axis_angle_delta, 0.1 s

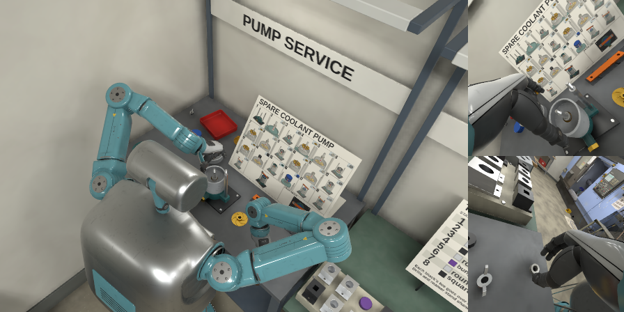R 287 -267 39, 0 0 -100, -71 -70 0, 40, tips 15 19 124, 24 74 125, 6 74 125. L 439 77 188, -1 0 -100, -99 14 1, 71, tips 15 12 123, 16 -106 124, 6 -43 75. Base. Camera -222 -476 1240, 53 37 -76, 60 -80 3

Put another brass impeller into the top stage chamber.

right gripper: 3.9; thumb: 0.0 0.0 0.0; index: 0.0 0.0 0.0; middle: 0.0 0.0 0.0
left position: 0.2 0.1 1.1; gripper: 5.8; thumb: 0.0 -1.3 0.1; index: 0.0 0.6 0.1; middle: 0.0 0.0 0.0
base: 0.0 0.0 0.0
